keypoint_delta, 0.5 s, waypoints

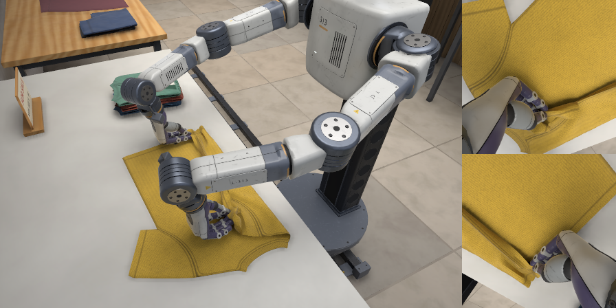R -136 659 819, 76 49 43, -43 87 -24, 0, tips 14 44 124, 22 50 125, 6 52 127, -12 47 122, -28 49 109. L -15 659 507, 73 53 42, 46 -85 27, 0, tips 15 -39 125, 23 -51 126, 3 -48 126, -13 -47 122, -28 -49 109. Base. Camera 685, 0 67 74, 100 0 0

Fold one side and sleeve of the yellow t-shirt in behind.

R496498497499504500499503499t507539476i496475486m499485491r500500500l500500500 L500500500t503475490i496513495m502507496r500500500l500499500
